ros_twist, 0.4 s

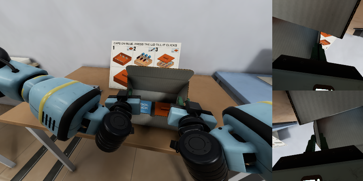R 555 -108 927, 98 -8 -16, 9 99 6, 16. L 581 104 925, 99 6 -15, -7 100 -7, 2. Base. Head 10 35. Camera 246 15 1172, 81 14 -57, 17 -98 0

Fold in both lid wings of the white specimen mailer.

right_twist: {linear: {x: -0.112, y: 0.086, z: 0.172}, angular: {x: -0.15, y: 0.15, z: 0.27}}
right_gripper: {position: 0.036}
left_twist: {linear: {x: 0.000, y: 0.000, z: 0.000}, angular: {x: 0.00, y: 0.00, z: 0.00}}
left_gripper: {position: 0.000}
cmd_vel: {linear: {x: 0.000, y: 0.000}, angular: {z: 0.000}}
head: {pan: 0.00, tilt: 0.00}
